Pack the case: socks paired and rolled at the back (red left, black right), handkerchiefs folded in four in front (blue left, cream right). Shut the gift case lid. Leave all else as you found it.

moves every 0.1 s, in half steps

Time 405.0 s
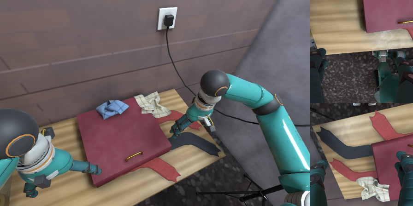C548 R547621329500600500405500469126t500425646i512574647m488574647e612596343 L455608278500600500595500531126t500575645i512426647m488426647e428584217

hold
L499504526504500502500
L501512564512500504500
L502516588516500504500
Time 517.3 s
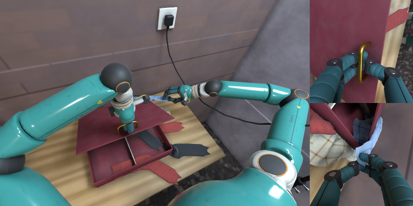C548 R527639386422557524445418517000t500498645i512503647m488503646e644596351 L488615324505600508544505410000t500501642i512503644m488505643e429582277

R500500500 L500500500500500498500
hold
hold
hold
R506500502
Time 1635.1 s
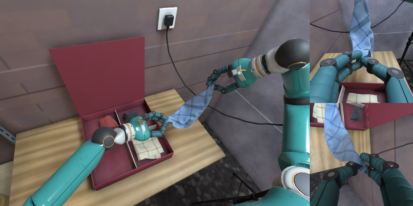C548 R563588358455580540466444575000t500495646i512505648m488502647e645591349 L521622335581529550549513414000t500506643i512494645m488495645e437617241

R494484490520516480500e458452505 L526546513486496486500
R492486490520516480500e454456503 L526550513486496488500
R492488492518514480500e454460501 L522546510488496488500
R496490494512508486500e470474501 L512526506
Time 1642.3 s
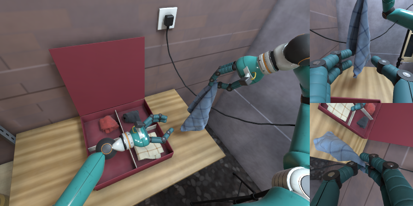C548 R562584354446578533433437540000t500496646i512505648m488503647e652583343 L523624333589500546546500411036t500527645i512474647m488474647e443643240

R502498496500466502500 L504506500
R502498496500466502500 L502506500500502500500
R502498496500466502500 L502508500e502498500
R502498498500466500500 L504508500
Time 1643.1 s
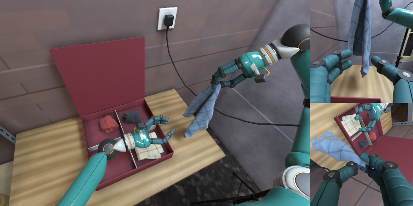C548 R562583352435576499424435499000t500496646i512504648m488503648e657586341 L525627333590500544544500410036t500527645i512474647m488474647e444644240

R502498496500466500500 L504506498
R502500498500466502500 L502506498500502500500
R502500498500466502500 L502506500
R500498498500466500500 L504506500
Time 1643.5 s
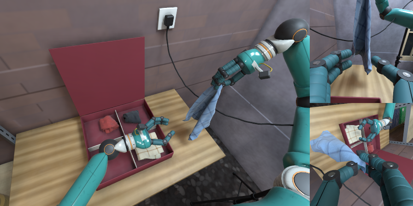C548 R563582351437576483427435480000t500496646i512504648m488503648e653589344 L526628333590500543543500410036t500527645i512474647m488474647e445645240

R500498496500466500500e476500513 L506508498
R500500496500466500500e478498512 L504508498500502500500
R502500496500468500500 L504508498
R502500496498470500500 L504506500
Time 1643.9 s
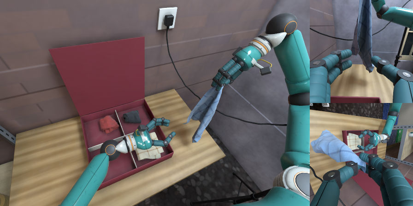C548 R563582350443575467435434462000t500496646i512504647m488503648e647589347 L527630333591500543543500409036t500527645i512474647m488474647e445646240

R502500496498472500500 L504508500
R502498496500472502500 L504506498500502500500
R500498496500472502500 L504506498
R500500496500470500500 L504506500
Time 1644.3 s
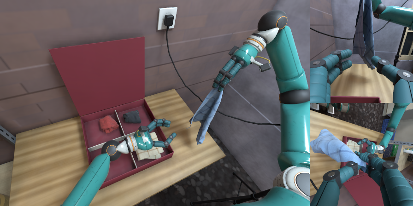C548 R564582349449575457443433451000t500496646i512504647m488503648e641591350 L528631332591500542542500409036t500527645i512474647m488474647e446647240

R500500496500470500500 L502508500
R500498498498474500500 L502506498500502500500
R500498498500484500500 L502504498
hold
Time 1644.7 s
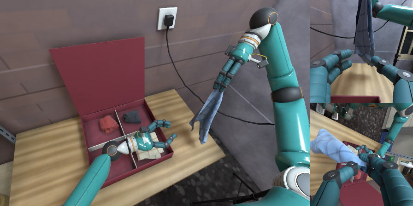C548 R564582348458574448454433442000t500496646i512504647m488503648e634592353 L528632332591500541541500409036t500527645i512474647m488474647e446648241

hold
hold
hold
hold
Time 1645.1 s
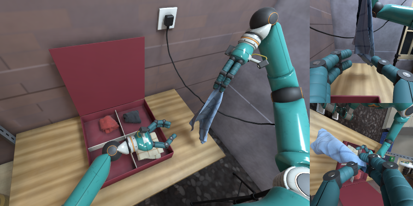C548 R564582348458575448453433442000t500496646i512504647m488503648e634591353 L528632332591500541541500409036t500527645i512474647m488474647e446648241

hold
hold
hold
hold
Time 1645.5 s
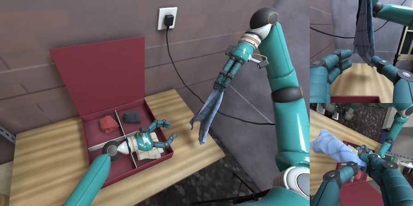C548 R564582348458575448453433442000t500496646i512504647m488503648e634591353 L528632332591500541541500409036t500527645i512474647m488474647e446648241

hold
hold
hold
hold
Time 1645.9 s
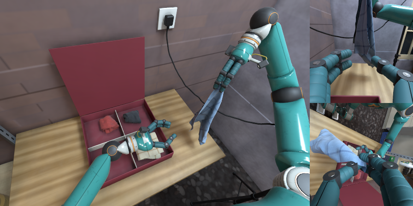C548 R564582348458575448453433442000t500496646i512504647m488503648e634591353 L528632332591500541541500409036t500527645i512474647m488474647e446648241

hold
hold
hold
hold
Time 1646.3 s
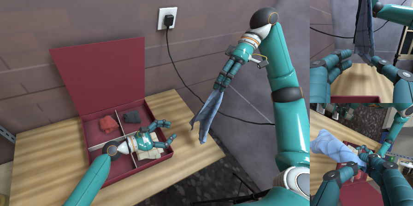C548 R564582348458575448453433442000t500496646i512504647m488503648e634591353 L528632332591500541541500409036t500527645i512474647m488474647e446648241

hold
hold
hold
hold
hold
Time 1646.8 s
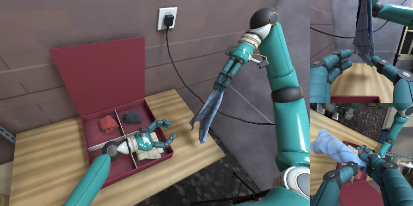C548 R564582348458575448453433442000t500496646i512504647m488503648e634591353 L528632332591500541541500409036t500527645i512474647m488474647e446648241

L518504498500486502500t500499500i500501500
L536508495500474502500m500501500
L544508491500470500500t500496499i500503499m500503499
L544506491500472498500t500498500i500502500m500502500
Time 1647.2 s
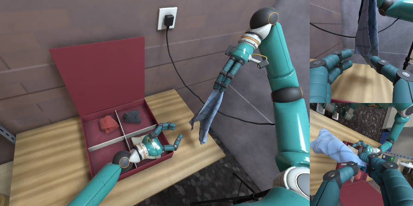C548 R564582348458575448453433442000t500496646i512504647m488503648e634591353 L535634331583500556556500417032t500525645i512476646m488476646e444644238

L540504491500474498500t500497499i500503499m500503499
L536502491500476498500t500501500i500499500m500499500e477374545
L532502493500476500500t500499500i500501500m500501500e497388556
L534512495500472500500t500496500i500503500m500503500e517422564
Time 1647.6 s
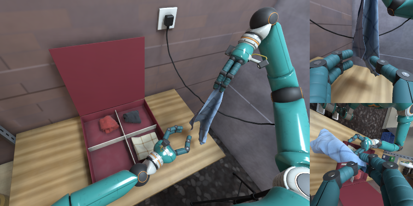C548 R564582348458575448453433442000t500496646i512504647m488503648e634592353 L543634330571499571571500429030t500524645i512477646m488477646e440622247

L528514495500474502500t500500501i500500501m500500501e523458557
Lt500496499i500503499m500503499
L502504500498496502500t500502500i500499500m500499500
hold
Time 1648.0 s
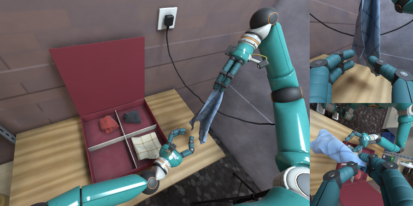C548 R564582348458575448453433442000t500496646i512504647m488503648e634591353 L546636329564500577577500436027t500522645i512478646m488478646e443616254

hold
Lt500501501
hold
hold
L514500516
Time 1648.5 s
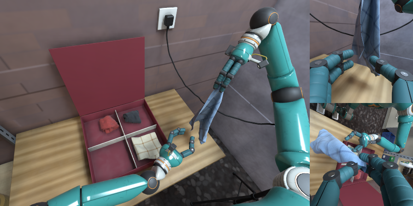C548 R564582348458575448453433442000t500496646i512504647m488503648e634591353 L546636329564500577577500436030t500524646i512477646m488477646e443616254

L525500533t500499499
L529500537t500499500i500501501m500501501
L525500533t500496500i500503500m500503500
R500500500 L517498522t500498500i500501500m500501500
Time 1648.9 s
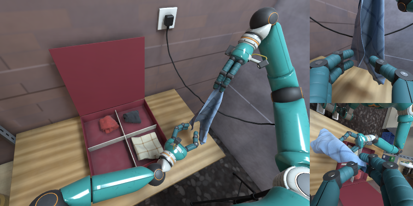C548 R564582348458575448453433442000t500496646i512504647m488503648e634591353 L552636336564500577577500436027t500522645i512478647m488478647e448617262

L508498510t500493498i500505499m500505499
L502500504t500498500i500501500m500502500
Lt500495499i500504499m500504499
Lt500502501i500500501m500500501
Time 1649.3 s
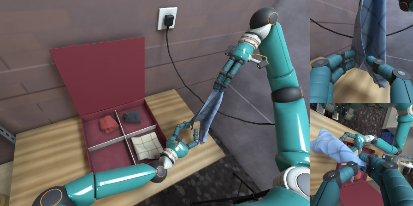C548 R564582348458575448453433442000t500496646i512504647m488503648e634591353 L553636338564500577577500436020t500518645i512481646m488481646e449617264

Lt500499501i500503501m500503501
Lt500499500i500501500m500501500
Lt500494498i500504498m500505498
Lt500498499i500502499m500502499
Lt500496499i500504499m500504499
Lt500499501i500503501m500503501
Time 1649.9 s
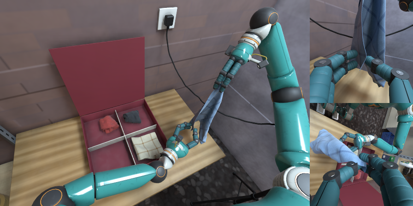C548 R564582348458575448453433442000t500496646i512504647m488503648e634592353 L553636338564500577577500436012t500514644i512485646m488486646e449617264

hold
Lt500501501i500499501m500499501
Lt500495499i500503499m500503499
Lt500499500i500501500m500502500
Lt500496499i500504499m500505499
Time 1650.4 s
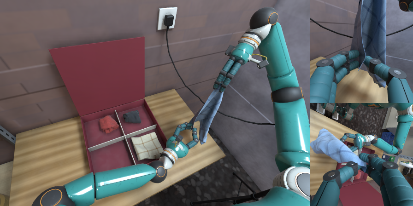C548 R564582348458575448453433442000t500496646i512504647m488503648e634591353 L553636338564500577577500436006t500511645i512488646m488489646e449617264

Lt500497501i500504501m500504501
Lm500504501
Lt500497501i500504501m500504501
Lt500496500i500505500m500506500
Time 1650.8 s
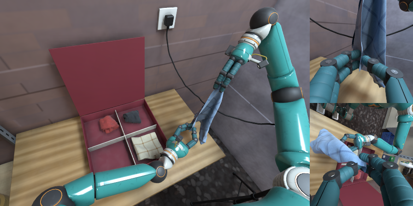C548 R564582348458575448453433442000t500496646i512504647m488503648e634591353 L553636338564500577577500436000t500508646i512492647m488494647e449617264

Lt500495500i500506499m500506499
Lt500495500i500506499m500506499
Lt500498499i500502499m500503499
Lt500493497i500506497m500507497
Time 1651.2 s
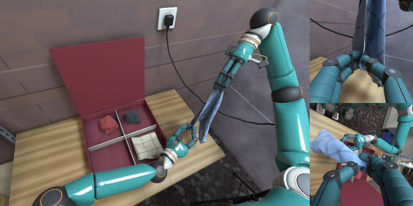C548 R564582348458575448453433442000t500496646i512504647m488503648e634591353 L553636338564500577577500436000t500507647i512493648m488495648e449617264

Lt500489495i500510496m500511496
Lt500486493i500512495m500512494
hold
Lt500487494
hold
Lm500510496
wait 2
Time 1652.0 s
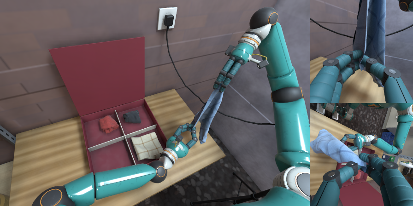C548 R564582348458575448453433442000t500496646i512504647m488503648e634591353 L553636338564500577577500436000t500506646i512494647m488498647e449617264

R510496510500502500500 L494488506494502508500
R518494520500506500500 L490474510488502518500
R521492524500508500500 L488468510486504522500e508374504
R519494524500508500500e506498498 L488470510486504522500e516370498
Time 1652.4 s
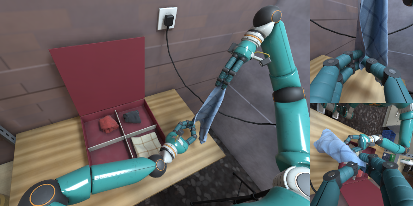C548 R566581351457574449452433443000t500496646i512504647m488503648e636591352 L551633339565510576576503435000t500506646i512494647m488498647e450600264

R515496524500506498500e512488494 L486470514486502522500e526372495
R515498524500506498500e514484490 L486472514485502524500e536372489
R515496522502508500500e514486490 L486472512485504524500e546374485
R515498522502508500500e512490492 L488472512486502522500e554380481
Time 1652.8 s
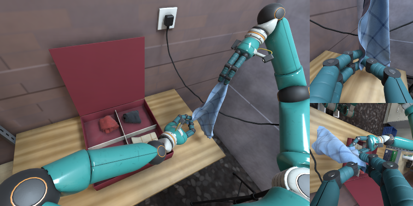C548 R571580357454575452448434446000t500496646i512504647m488503648e638589351 L548627342563530571573509432000t500506646i512494647m488498647e457574262

R514498522500508500500e514488492 L488470512486502522500e558394479
R514504522500508500500e512494494 L488474510484502522500e556412479
R514504520500506500500 L488472510486502522500e552424479
R514504518500506500500 L488474510486504522500
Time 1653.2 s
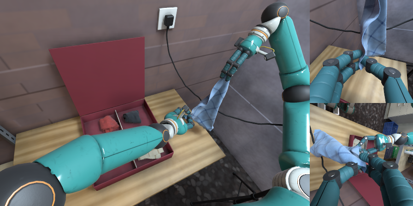C548 R574580362451575455445434449000t500496646i512504647m488503648e641587349 L545621344558547566570513429000t500505646i512494647m488498647e468554258

R510506514500506498500 L490482508488502518500
R506504510 L494486504492502514500
R504504508502504500500 L498488502494504510500e512488494
R502504510502504500500 L496488504492502512500e496502498
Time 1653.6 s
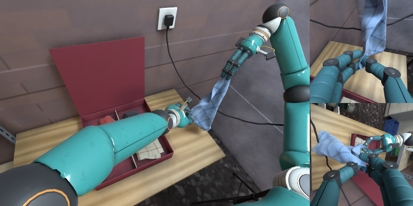C548 R575581364451575456443434451000t500496646i512504647m488503648e642587349 L543618345554557561567515427000t500505646i512494648m488499647e474548256

R504506512500504500500 L488484510490500516500e492508502
R506508514500506500500 L484478514488500520500e492510506
R508512518500508500500 L486478514488502522500e496512512
R510512518500508498500 L488480512488504522500e502512516
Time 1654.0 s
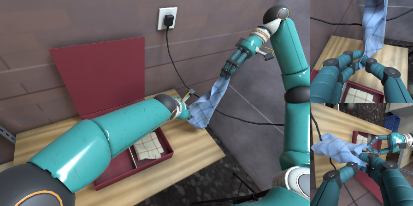C548 R576583368448575459441434453000t500496646i512504647m488503648e643588349 L540613347546570555563518425000t500505646i512494648m488499647e473550257

R508514516500508498500 L488480512486504522500e508512520
R506514516500506500500 L488480512486502522500e513510524
R506516516502506500500 L490482512486502522500e517510528
R504518516502508500500 L490486512486504522500e521512530
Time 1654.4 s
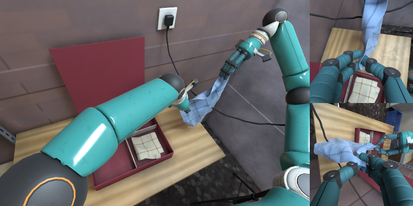C548 R578586371447576462438435456000t500496646i512504647m488503648e645589348 L537609350534582546559519421000t500505646i512494648m488499647e475552262

R504522516500508500500 L490488512486504522500e525512533
R504524516500508500500 L488488514486502522500e529514533
R504526516500506500500 L490488514486502522500e531514533
R502526514500506500500 L490490512486504522500e533514535
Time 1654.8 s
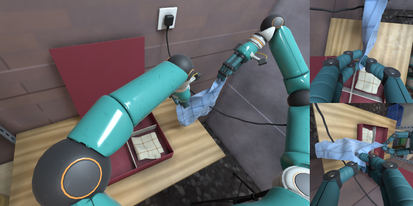C548 R578591374445576465436435459000t500496646i512504647m488503647e648591347 L535607352523590537554519418000t500505646i512494648m488499647e481555269

R500528512500508498500 L488490510487504524500e535514533
R500530512502508498500 L488492510485502524500e539516533
R498530512502508500500 L490494512486502522500e543518533
R498530512500508500500 L490496512488502522500e549514529
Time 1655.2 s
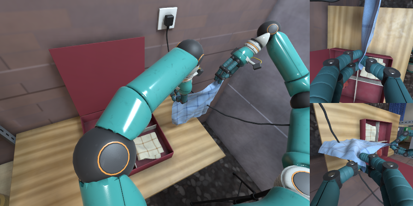C548 R578598378443577469433436463000t500496646i512504648m488503647e651592346 L532605354506597525548519414000t500505646i512494648m488499647e489559276

R496536512500506500500 L488500512486504522500e555512525
R492536512500506500500 L490498512486504522500
R496526508 L494500508492502516500
R498512504500502500500 L498502502
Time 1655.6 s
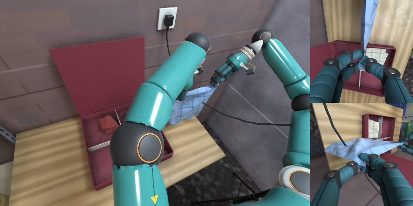C548 R577604380443577471432436466000t500496646i512504648m488503647e653594345 L529605356494599516544517412000t500505646i512494648m488499647e500561281

R498500500
hold
hold
hold
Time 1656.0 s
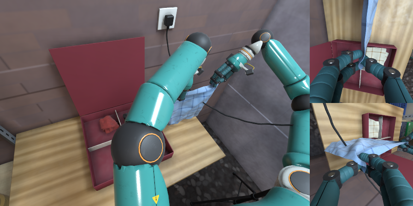C548 R577605380442577471431436466000t500496646i512504648m488503647e653594345 L529605356492598516543518412000t500505646i512494648m488499647e500561281

R502500500
hold
hold
hold
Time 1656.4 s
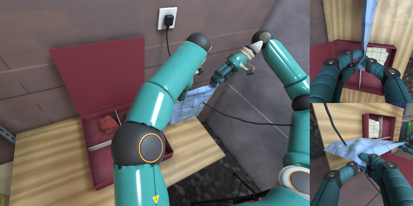C548 R577605380442577471431436466000t500496646i512504648m488503647e653594345 L529605356492598516543518412000t500505646i512494648m488499647e500561281

hold
hold
hold
hold
hold
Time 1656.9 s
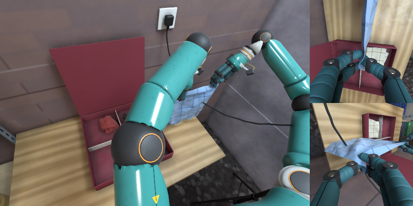C548 R577605380442577471431436466000t500496646i512504648m488503647e653594345 L529605356492598516543518412000t500505646i512494648m488499647e500561281

R496502510502498496500 L496504508502500502500
R492506518504494492500 L492506518504500502500
R488508522504494492500 L490510522506500502500
R488508522504494492500 L488510520506500502500
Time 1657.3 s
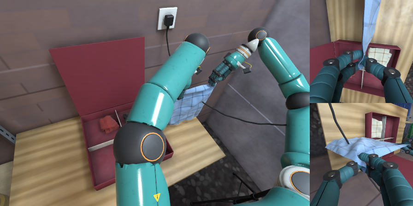C548 R576606383446579471430439463000t500496646i512504648m488503647e648594348 L528606359491598518543520412000t500505646i512494648m488499647e501562282

R490510518 L490510518506500504500
R492510514 L492510516506500504500
R492510516 L494510516508500504500
R492512516 L494512516508500502500
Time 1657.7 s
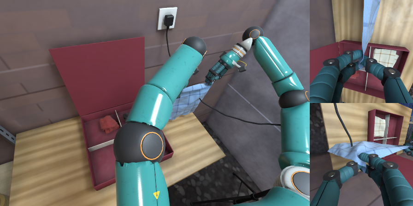C548 R574608386449581471429441461000t500496646i512504648m488503647e643595350 L526608362489597522543525413000t500505646i512494648m488499647e500564283

R492516514 L494516514508500502500
R494522514 L494520512508500504500
R500524506 L498522504
R504524498 L500524496
